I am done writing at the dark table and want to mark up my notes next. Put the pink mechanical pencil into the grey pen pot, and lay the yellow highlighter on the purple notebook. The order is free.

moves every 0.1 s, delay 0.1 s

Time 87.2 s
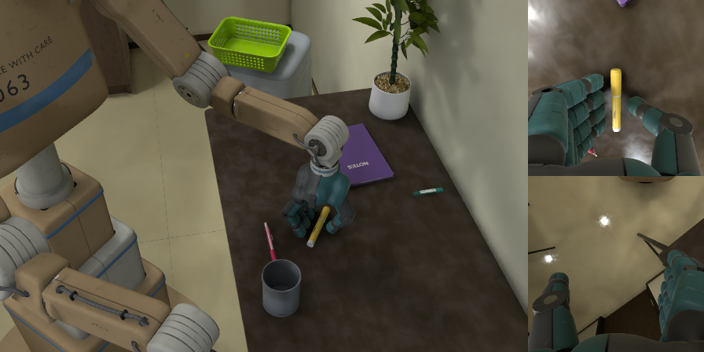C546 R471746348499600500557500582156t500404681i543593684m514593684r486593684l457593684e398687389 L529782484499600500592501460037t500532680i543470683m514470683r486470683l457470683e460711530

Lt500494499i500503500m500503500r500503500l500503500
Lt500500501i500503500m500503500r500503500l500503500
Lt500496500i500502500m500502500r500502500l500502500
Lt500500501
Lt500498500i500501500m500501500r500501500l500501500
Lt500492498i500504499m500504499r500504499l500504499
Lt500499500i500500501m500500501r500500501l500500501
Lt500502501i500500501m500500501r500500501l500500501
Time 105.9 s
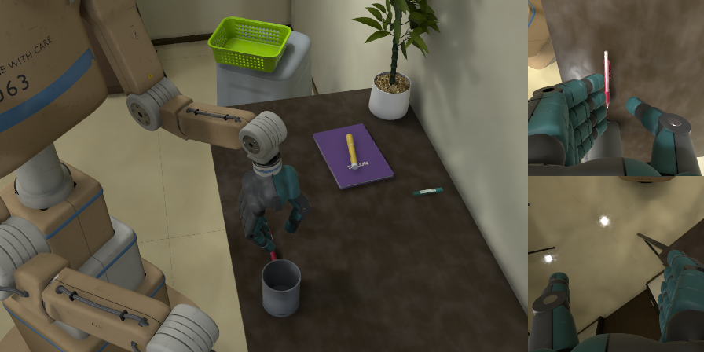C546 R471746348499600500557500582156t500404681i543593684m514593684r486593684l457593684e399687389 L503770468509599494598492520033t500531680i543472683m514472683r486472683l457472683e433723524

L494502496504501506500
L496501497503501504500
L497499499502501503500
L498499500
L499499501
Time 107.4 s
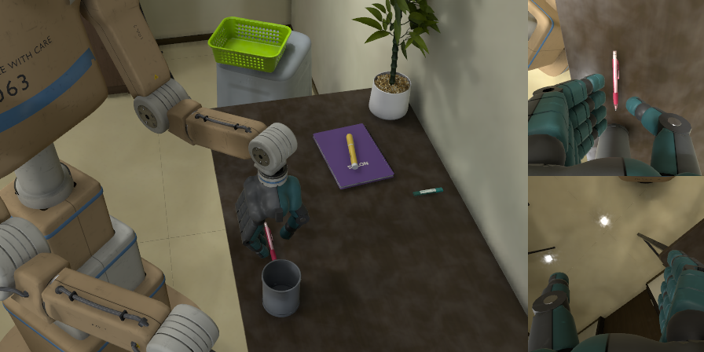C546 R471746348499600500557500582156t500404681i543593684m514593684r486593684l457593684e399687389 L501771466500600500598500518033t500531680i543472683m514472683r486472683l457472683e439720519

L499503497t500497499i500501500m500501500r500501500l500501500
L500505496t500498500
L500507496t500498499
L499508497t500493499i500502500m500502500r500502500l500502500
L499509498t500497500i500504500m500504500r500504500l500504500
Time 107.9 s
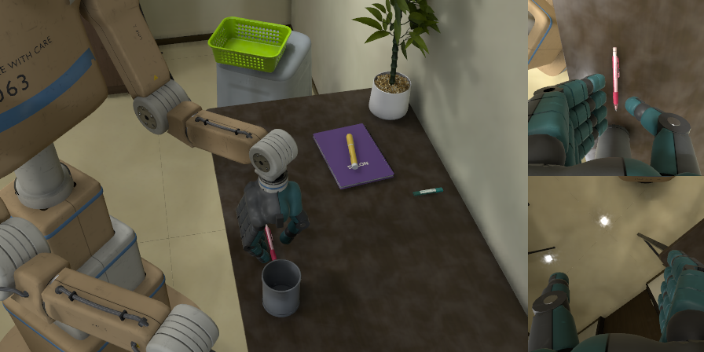C546 R471746348499600500557500582156t500404681i543593684m514593684r486593684l457593684e399687389 L502774464499600501598500518031t500529680i543473683m514473683r486473683l457473683e439720517

L499509499t500494499i500502500m500502500r500502500l500502500
L499508499t500500501
L499508500t500497500i500501500m500501500r500501500l500501500
L499507500t500492497i500504499m500504499r500504499l500504499
L499506501t500499500i500499500m500499500r500499500l500499500
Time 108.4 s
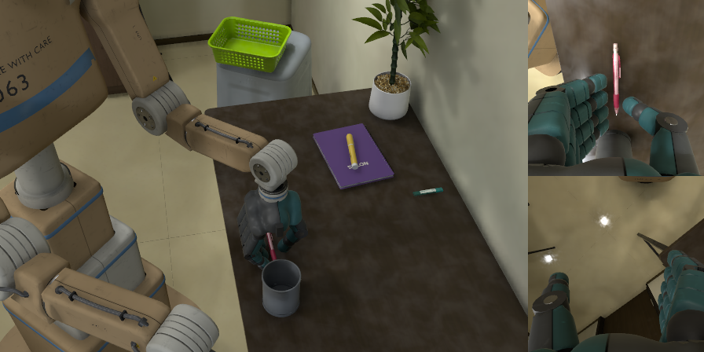C546 R471746348499600500557500582156t500404681i543593684m514593684r486593684l457593684e399687389 L502780463499600501598500518024t500525680i543475683m514475683r486475683l457475683e438720517

L499503501t500502501i500501501m500501501r500501501l500501501
hold
L499499501
hold
hold
hold
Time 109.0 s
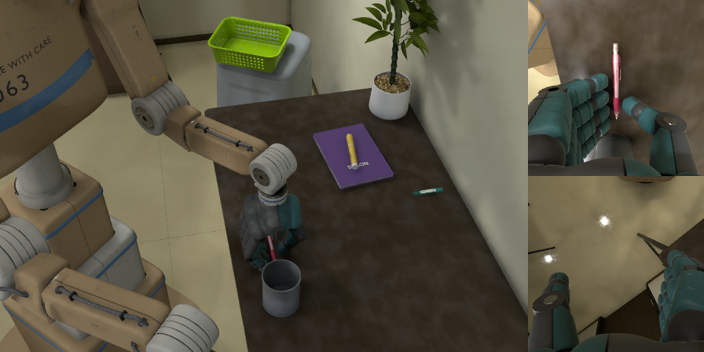C546 R471746348499600500557500582156t500404681i543593684m514593684r486593684l457593684e399687389 L501782463500600501598500518022t500525680i543477684m514477684r486477684l457477684e438720517

Lt500499500i500501500m500501500r500501500l500501500
L499499501499500499500t500494498i500503499m500503499r500503499l500503499
Lt500487496i500506498m500506498r500506498l500506498
L499499501t500479492i500510497m500510497r500510497l500510497
Lt500479491i500510497m500510497r500510497l500510497
Lt500483492i500509497m500509497r500509497l500509497
Lt500507505i500499502m500499502r500499502l500499502
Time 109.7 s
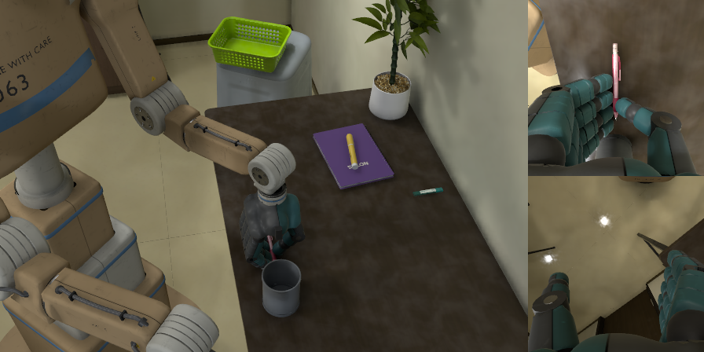C546 R471746348499600500557500582156t500404681i543593684m514593684r486593684l457593684e399687389 L501782463500600500598500518000t500510675i543486681m514486681r486486681l457486681e437720517

Lt500514507i500499503m500494503r500494503l500499503
hold
Li500502501l500502501
Li500505500l500505500
Li500505500
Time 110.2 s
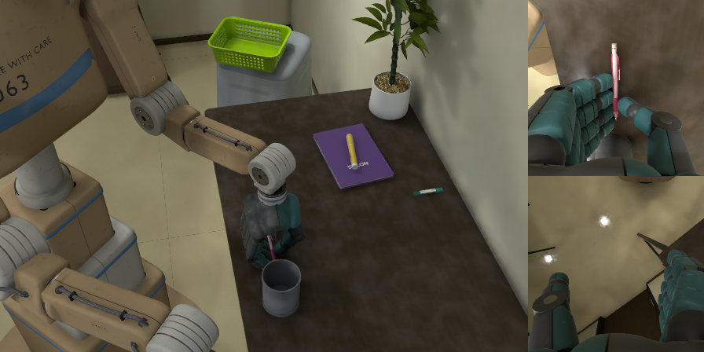C546 R471746348499600500557500582156t500404681i543593684m514593684r486593684l457593684e399687389 L501782463500600500598500518007t500517679i543484683m514484683r486484683l457484683e437720517

hold
Li500505500
Ll500505500
Li500505500
Lt500496499i500503499m500503499r500503499l500503499
Lt500487495i500506498m500506498r500506498l500506498
Lt500478490i500510496m500510496r500510496l500510496
Lt500479490i500509496m500509496r500509496l500509496
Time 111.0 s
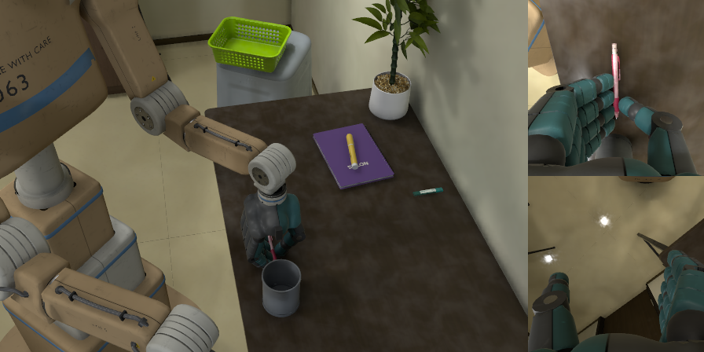C546 R471746348499600500557500582156t500404681i543593684m514593684r486593684l457593684e399687389 L501782463500600500598500518004t500517679i543487683m514487683r486487683l457487683e437720517

Lt500487495i500507498m500507498r500507498l500506498
Lt500495498i500503499m500503499r500503499l500503499
Lt500498500i500501500m500501500r500501500l500501500
Lt500500501
Lt500504502i500499501m500499501r500499501l500499501
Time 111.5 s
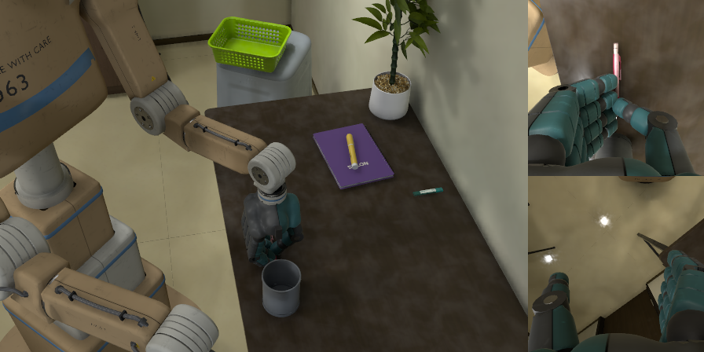C546 R471746348499600500557500582156t500404681i543593684m514593684r486593684l457593684e399687389 L501782463500600500598500518000t500508676i543492682m514492682r486492682l457492682e437720517

Lt500505503i500498501m500498501r500498501l500498501
Li500499501m500499501r500499501l500499501
hold
Lt500502501
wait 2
Lt500500501
L500499501
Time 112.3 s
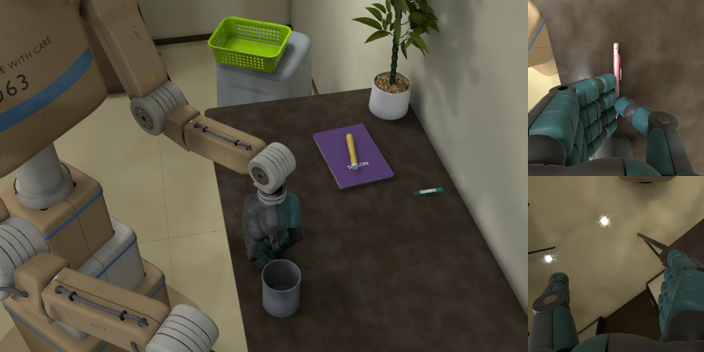C546 R471746348499600500557500582156t500404681i543593684m514593684r486593684l457593684e399687389 L501782463500600500598500518000t500512678i543490683m514490683r486490683l457490683e437720517

L500497502
L500496502t500499499i500501500m500501500l500501500
L499495501t500500499r500501500
L499494501t500499500i500502500r500502500l500502500
Lt500499500m500501500
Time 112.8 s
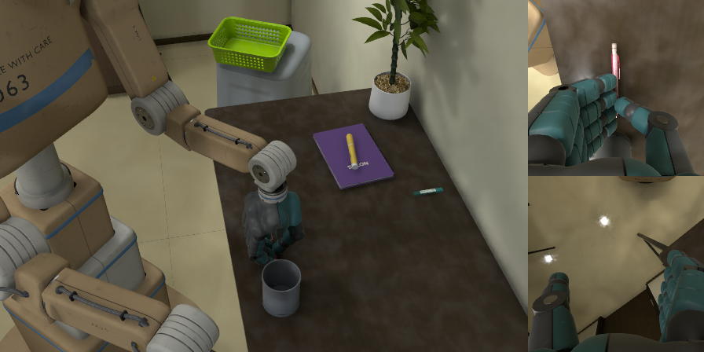C546 R471746348499600500557500582156t500404681i543593684m514593684r486593684l457593684e399687389 L502781463500600500598500518000t500511678i543491683m514491683r486491683l457491683e437720517

L499497501t500498500m500501500
Lt500497499i500502500m500502500r500502500l500502500
Li500502499m500502499r500502499l500502499
Lt500496498i500503499m500503499r500503499l500503499
Lt500497499i500502499m500502499r500502499l500502499
Lt500500501i500500501m500500501r500500501l500500501
Lt500503501i500497501m500497501r500497501l500497501
L500499500t500507502i500493501m500493501r500493501l500493501
Lt500509501i500491500m500492500r500492500l500491500
Lt500508501i500492500m500492500r500492500l500492500
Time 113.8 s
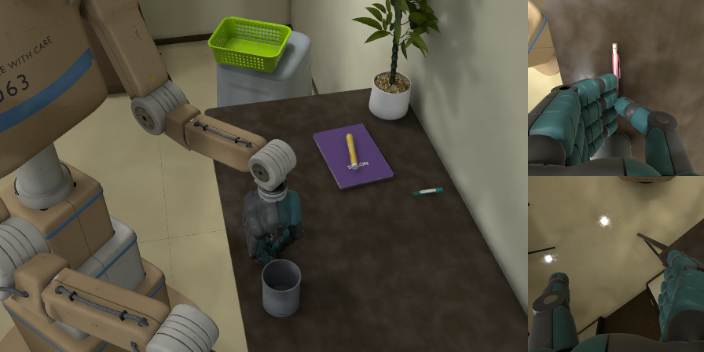C546 R471746348499600500557500582156t500404681i543593684m514593684r486593684l457593684e399687389 L502780463500600500598500518000t500513679i543490683m514490683r486490683l457490683e437720517

hold
hold
Lt500502500
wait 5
L499499501
L499500501
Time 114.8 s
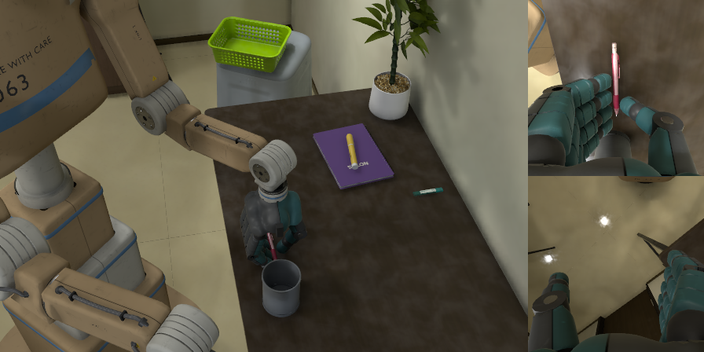C546 R471746348499600500557500582156t500404681i543593684m514593684r486593684l457593684e399687389 L502780463500600500598500518013t500521680i543482684m514482684r486482684l457482684e438720517

L499501501
L498502501
L498503501
L499502501
L499501501
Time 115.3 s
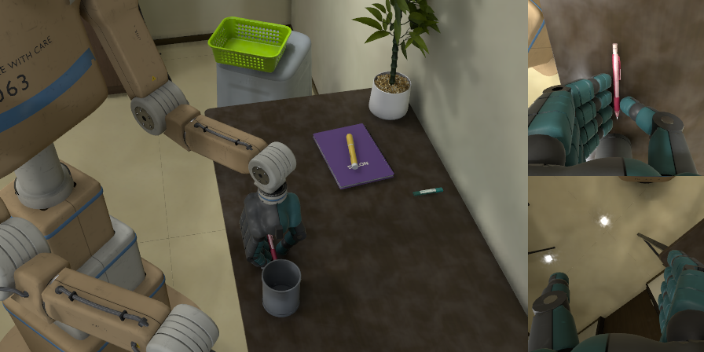C546 R471746348499600500557500582156t500404681i543593684m514593684r486593684l457593684e399687389 L502782463500600500598500518013t500521680i543482684m514482684r486482684l457482684e437720517

L499500500
L499501500
L499502501
L499504501
L499505501
L499506501t500501501
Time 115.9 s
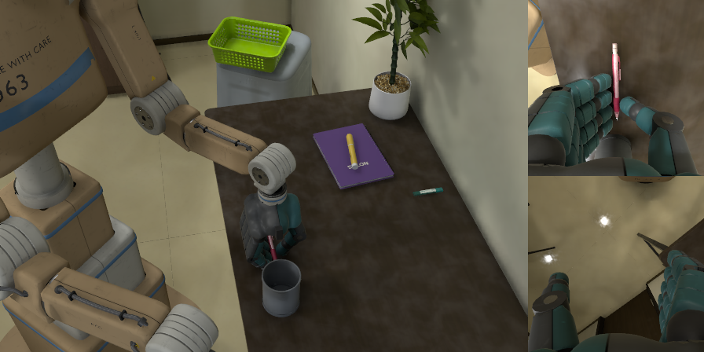C546 R471746348500600500557500582156t500404681i543593684m514593684r486593684l457593684e399687389 L502782463501600500598499518012t500520680i543482683m514482683r486482683l457482683e437720517

hold
hold
Lt500496500i500505500m500505500r500505500l500505500
hold
hold
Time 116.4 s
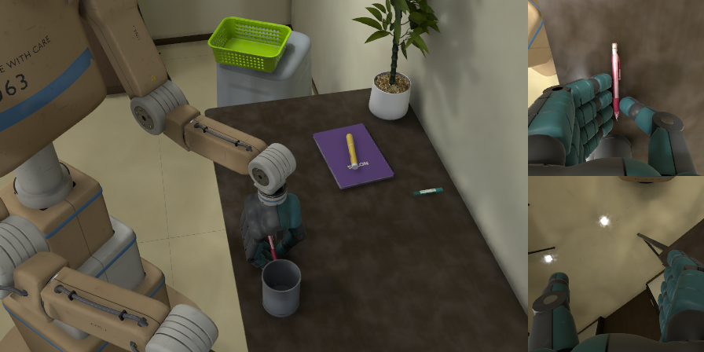C546 R471746348499600500557500582156t500404681i543593684m514593684r486593684l457593684e399686389 L502782463501600500598499518010t500520680i543484683m514484683r486484683l457484683e438720517

Lt500496500i500505500m500505500r500505500l500505500
Li500505500m500505500r500505500l500505500
Lt500496500
L498506502t500501500i500499500m500499500r500499500l500499500
Lt500496498i500500499m500500499r500500499l500500499
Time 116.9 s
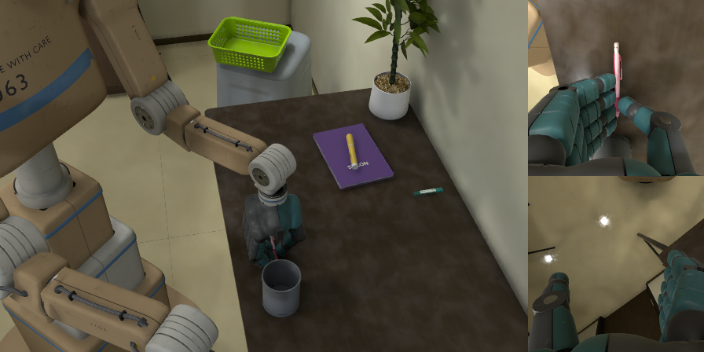C546 R471746348500600500557500582156t500404681i543593684m514593684r486593684l457593684e399687389 L502782463501600500598499518002t500517680i543490684m514490684r486490684l457490684e438720517

hold
Lt500496499i500502500m500502500r500502500l500502500
hold
hold
L498506502
hold
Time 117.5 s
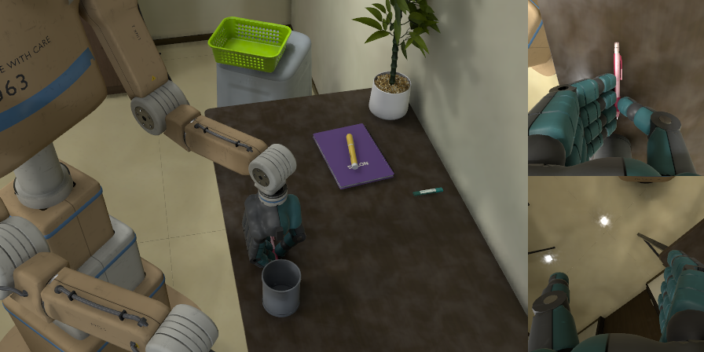C546 R471746348500600500557500582156t500404681i543593684m514593684r486593684l457593684e399687389 L502782463501600500598499518001t500516680i543490683m514490683r486490683l457490683e438720517

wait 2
L498505502
L498503502
L498502502
L498500501
L498498501
L498497501
L498495501
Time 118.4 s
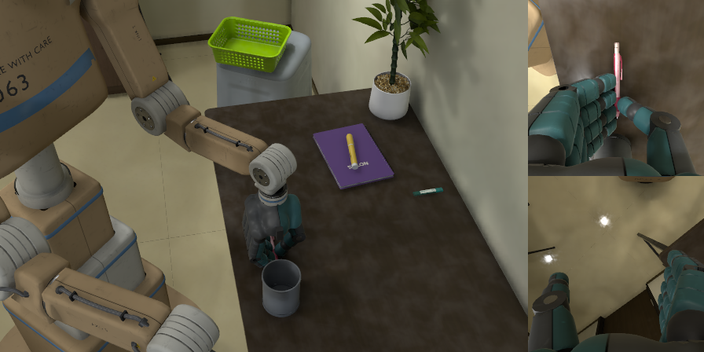C546 R471746348499600500557500582156t500404681i543593684m514593684r486593684l457593684e399687389 L502782463500600500598500518001t500516680i543490683m514490683r486490683l457490683e437720517

L499494501
L499495501t500497499
L500496501t500497499i500501499m500501499r500501499l500501499
Lt500497499i500502499m500502499r500502499l500502499
Lt500497499
